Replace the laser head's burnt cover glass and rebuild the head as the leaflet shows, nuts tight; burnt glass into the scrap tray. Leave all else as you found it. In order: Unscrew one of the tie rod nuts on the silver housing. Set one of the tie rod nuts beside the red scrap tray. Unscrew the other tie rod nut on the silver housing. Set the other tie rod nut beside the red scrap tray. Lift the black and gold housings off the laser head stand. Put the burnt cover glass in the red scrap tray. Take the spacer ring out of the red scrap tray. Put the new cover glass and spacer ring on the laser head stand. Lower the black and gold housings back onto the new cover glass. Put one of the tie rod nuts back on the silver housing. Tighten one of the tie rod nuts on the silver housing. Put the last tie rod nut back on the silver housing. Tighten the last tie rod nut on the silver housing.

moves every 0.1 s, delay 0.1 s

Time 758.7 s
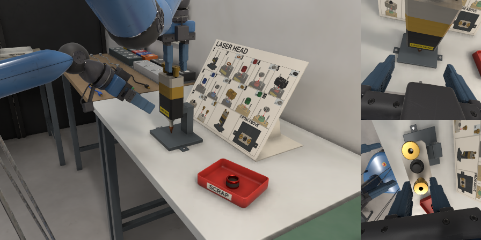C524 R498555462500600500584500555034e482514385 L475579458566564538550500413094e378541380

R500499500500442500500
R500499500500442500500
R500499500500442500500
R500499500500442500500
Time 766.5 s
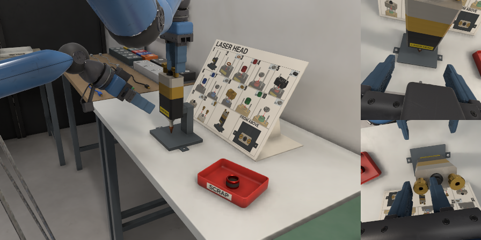C524 R498555462500600500436500577034e482513385 L475579458566564538550500413094e378541380

R500499499500442500500
R500499500500442500500
R500500500500442500500
R500500500500442500500
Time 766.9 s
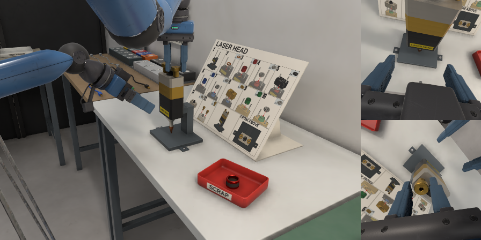C524 R497555462500600500400500498034e482513385 L475579458566564538550500413094e378541380

R500500500500442500500
R500499500500442500500
R499499500500442500500
R499500500500442500500
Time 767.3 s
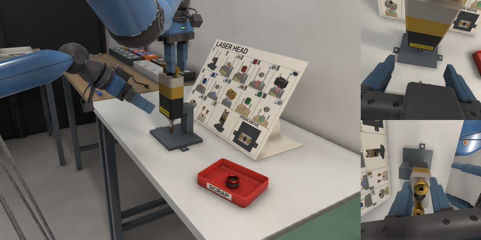C524 R497555462500600500439500420034e482513385 L475579458566564538550500413094e378541380

R500500499500442500500
R500500499501442500500
R500500500501442500500
R500500500500441500500
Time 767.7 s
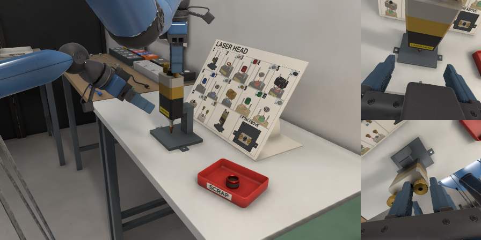C524 R497556462500600501524501403034e482514385 L475579458566564538550500413094e378541380

R500499500500442500500
R500499500500451500482
R500500500500474500500
R500500500500493500500
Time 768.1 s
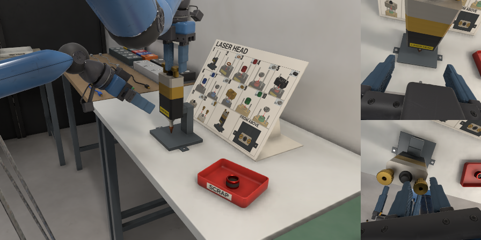C524 R497555462499600500589501454034e482513385 L475579458566564538550500413094e378541380

hold
hold
hold
R500500500500510500500
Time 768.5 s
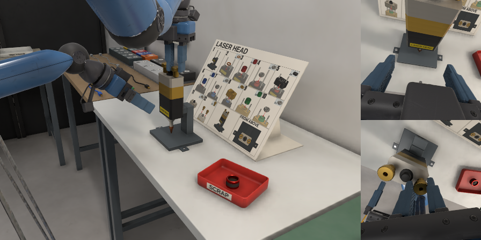C524 R497556462499600500591501460025e482513385 L475579458566564538550500413094e378541380

R500500500500532500500
R500500500500551500500
R500499500500557500500
R500499500500558500500
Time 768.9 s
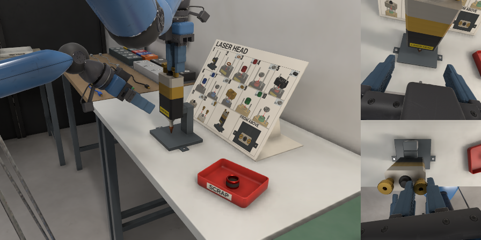C524 R497556462499600500556501417025e482513385 L475579458566564538550500413094e378541380

R500499500500558499500
R500499500500558500500
R500500500500558500500
R500500499500559500500
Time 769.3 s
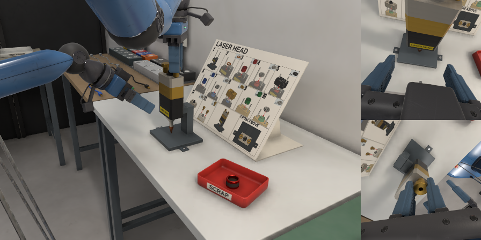C524 R497556462500600501471501404025e482513385 L475579458566564538550500413094e378541380

R500500499500559500500
R500500499500558500500
R500500499500558500500
R500500499500558500500
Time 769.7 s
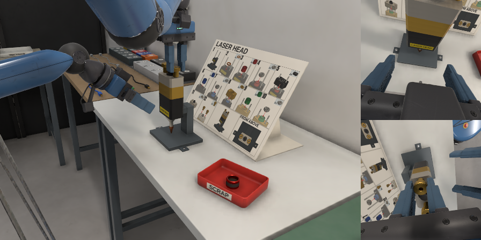C524 R497556462501600500407501464025e482513385 L475579458566564538550500413094e378541380

R500500499500558500500
R500500500500558500500
R500500499500559500500
R500500499500559500500
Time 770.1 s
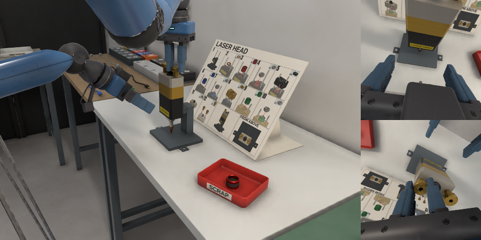C524 R497556462501600500414501550025e482513385 L475579458566564538550500413094e378541380

R500499499500558500500
R500499499500558500500
R500500499500558500500
R500500499500558500500
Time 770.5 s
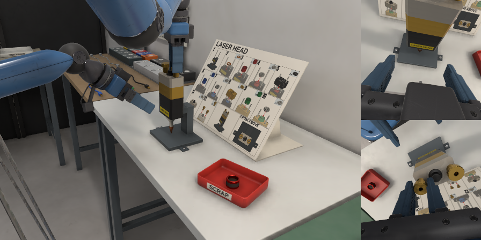C524 R498556462500600499486501599025e482513385 L475579458566564538550500413094e378541380

R500500499500558500500
R500500500500559500500
R500500499500559500500
R500500499500558500500
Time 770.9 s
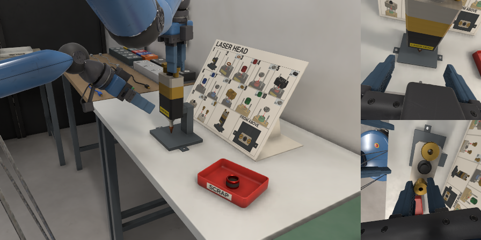C524 R497556462500600499569501573025e482513385 L475579458566564538550500413094e378541380

R500500499500558500500
R500500500500549500500
R500500500500526500500
hold
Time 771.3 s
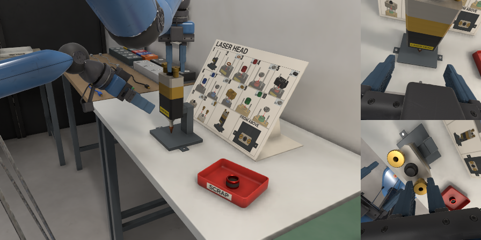C524 R497556462499600500600501504025e482513385 L475579458566564538550500413094e378541380

hold
R500500500500500500515
R500500499500500500509
hold
hold
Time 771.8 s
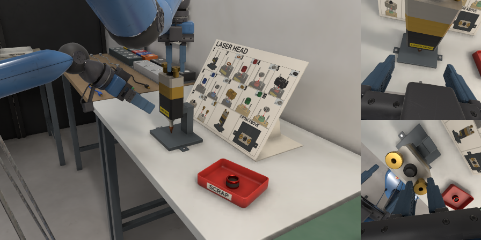C524 R497556462499600500600501502025e482513385 L475579458566564538550500413094e378541380

R500499500500498500500
R500499500500480500500
R500499500500457500500
R500499500500445500500
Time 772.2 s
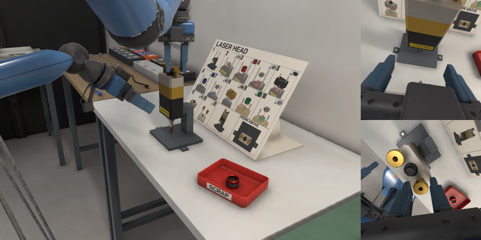C524 R497556462499600500599501515034e482513385 L475579458566564538550500413094e378541380

R500500500500442500500
R500500500500441500500
R500499500500442500500
R500499500500442500500
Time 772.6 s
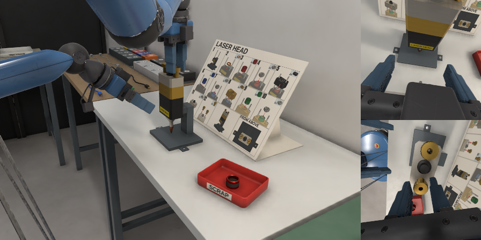C524 R498556462500600499552501586034e482513385 L475579458566564538550500413094e378541380

R500499500500442500500
R500500500500441501500
R500500500500442501500
R500499500500442500500
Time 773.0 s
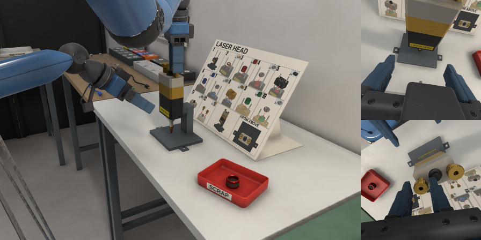C524 R498556462500600499465501594034e482513385 L475579458566564538550500413094e378541380

R500499500500442499500
R500500500500442500500
R500500499500442500500
R500499499500442500500
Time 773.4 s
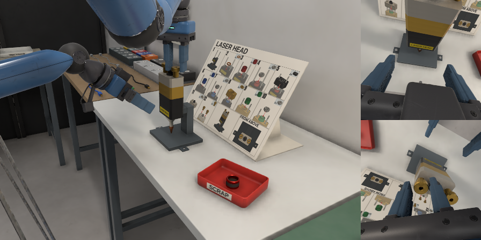C524 R497556462500600500405500531034e482513385 L475579458566564538550500413094e378541380

R500500500500441500500
R500500500500442500500
R500500500500442500500
R500500500500442500500
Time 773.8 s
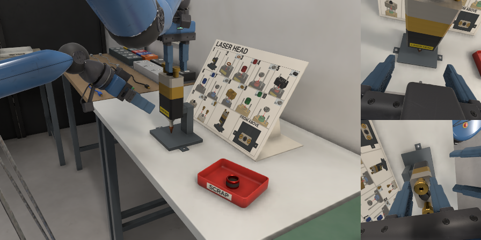C524 R497555462500600500417500445034e482513385 L475579458566564538550500413094e378541380

R500499500500442500500
R499499500500442500500
R499500500500442500500
R500500500500441500500
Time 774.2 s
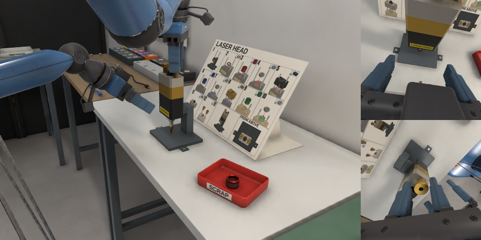C524 R497555462500600500491500400034e482513385 L475579458566564538550500413094e378541380

R500500500501441500500
R500500499501442500500
R500500499500444500482
R500499500500462500500
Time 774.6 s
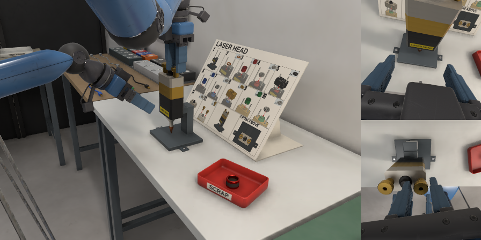C524 R497556462499600501573501431034e482514385 L475579458566564538550500413094e378541380

R500499500500486500500
hold
R500500500500502500500
R500500500500520500500
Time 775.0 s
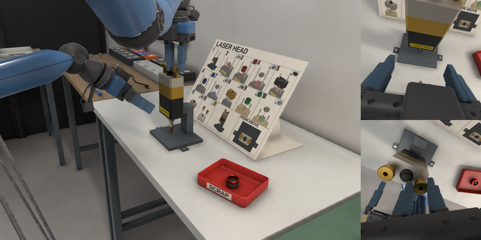C524 R497555462499600500591501459025e482513385 L475579458566564538550500413094e378541380

R500500500500543500500
R500500500500556500500
R500500500500558500500
R500500500500558500500
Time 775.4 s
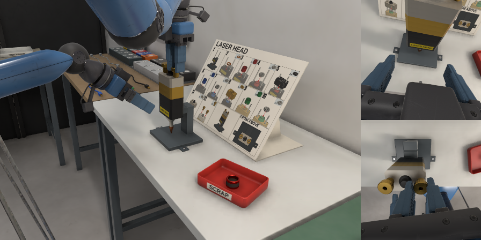C524 R497556462499600501556501417025e482513385 L475579458566564538550500413094e378541380

R500500500500558500500
R500500500500558500500
R501500500500558500500
R501500500500558500500
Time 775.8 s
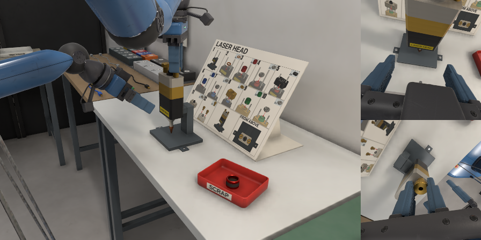C524 R497556462500600501470501405025e482513385 L475579458566564538550500413094e378541380

R500500499500559500500
R500500499500559500500
R500500499500558500500
R500500499500558500500
